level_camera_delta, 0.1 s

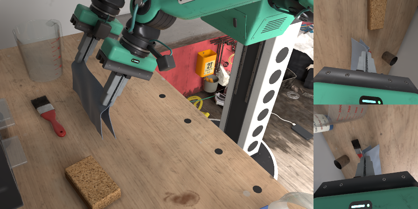R -173 404 689, -45 87 -22, 77 50 40, 3. L -87 404 525, -44 87 -22, -77 -49 -40, 3. Camera 523, 2 62 78, 100 -4 0

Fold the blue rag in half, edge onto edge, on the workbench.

R500500500500500500502 L500500500500500500501
